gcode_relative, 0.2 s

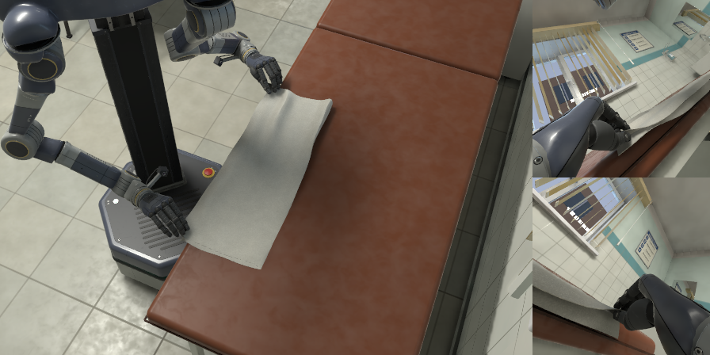R 402 -4 716, 82 39 -42, 38 18 91, 0, tips 14 38 125, 20 52 126, 4 49 126, -12 45 121, -27 49 110. L 12 399 717, 85 15 -50, -49 -9 -86, 0, tips 17 -38 126, 23 -51 126, 3 -50 126, -13 -48 122, -28 -49 110. Camera 1214 -85 2073, -53 21 -82, 36 93 0

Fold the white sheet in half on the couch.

T1 G91 G1 X-0.1 Y0.4 Z6.9
T1 M100 (thumb) -0.8 -7.8 2.5
T1 M100 (index) 0.8 7.0 2.0
T1 M100 (middle) 0.0 6.4 0.6
T1 M100 (ring) -1.0 4.9 0.5
T1 M100 (little) -0.4 3.0 0.0
T2 G91 G1 X0.3 Y0.1 Z6.8
T2 M100 (thumb) -1.0 8.0 2.1
T2 M100 (index) 0.5 -7.2 2.5
T2 M100 (middle) -0.3 -5.2 0.8
T2 M100 (ring) -0.6 -5.8 0.7
T2 M100 (little) -0.1 -2.1 0.0
